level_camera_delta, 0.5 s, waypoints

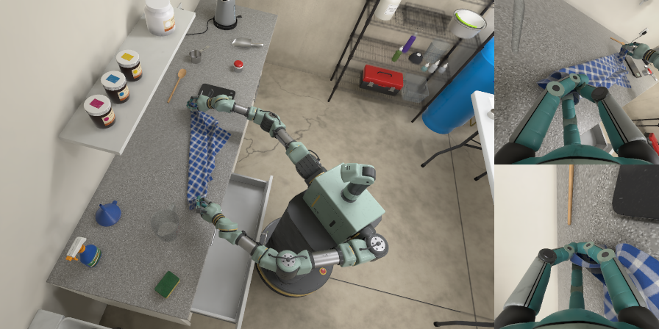R -190 1373 1191, -79 50 36, 29 82 -50, 0, tips 0 -4 147, 5 4 147, -10 7 148. L -83 1345 578, -57 38 73, 8 -86 51, 12, tips 0 -8 141, 4 15 143, 18 -8 138. Camera 2348, 9 86 50, 99 -10 0

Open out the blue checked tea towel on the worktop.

R490527497503498499543t500530478i467479466m536478467 L501526499500500495533t500485487i465503472m512525479
